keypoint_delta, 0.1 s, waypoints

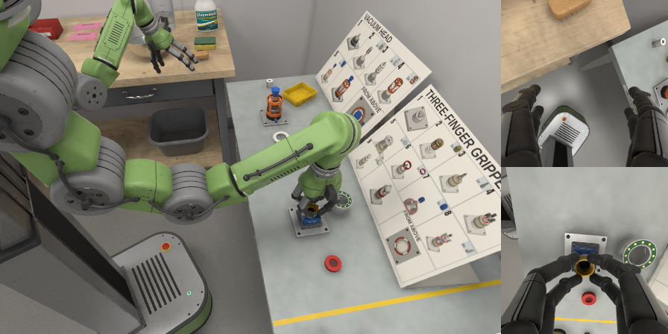R 156 616 393, 0 100 0, 96 0 27, 10, tips 19 -14 147, 18 12 145, -18 15 146, -18 -11 145. L -273 551 958, 31 94 17, 92 -25 -31, 126, tips 18 74 147, 18 -74 147, -18 -74 147, -18 74 147. Base. Camera 690, 0 76 65, 100 0 0

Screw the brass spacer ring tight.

R500500500481500494518500505t499494500i500513502m500506501r500488502 L500500500 B500500500
